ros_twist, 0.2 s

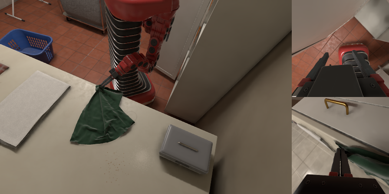R -402 -427 924, -86 -19 -47, 44 -75 -49, 2. L 407 169 697, 0 0 -100, 0 -100 0, 80. Camera -451 -1032 1750, 29 45 -84, 92 -38 12

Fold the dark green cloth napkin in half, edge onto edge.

right_twist: {linear: {x: 0.000, y: 0.000, z: 0.000}, angular: {x: 0.00, y: 0.00, z: 0.00}}
right_gripper: {position: 0.003}
left_twist: {linear: {x: 0.000, y: 0.000, z: 0.000}, angular: {x: 0.00, y: 0.00, z: 0.00}}
left_gripper: {position: 0.080}
